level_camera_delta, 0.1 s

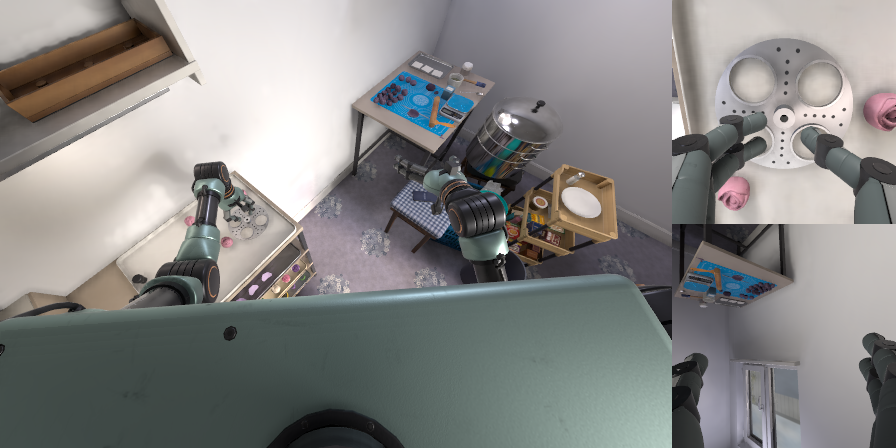R 237 459 403, -7 42 90, -100 0 -7, 126, tips 0 -75 146, 12 74 147, -12 74 147. L -350 744 400, 0 100 0, -65 0 -76, 28, tips 0 23 145, 12 -22 147, -12 -22 146. Base. Camera 1658, 0 90 44, 100 0 0

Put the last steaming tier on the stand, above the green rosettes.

R500500500500500500500t500500500i500500500m500500500 L500527500500500500499t500500500i500499500m500500500 B500500500
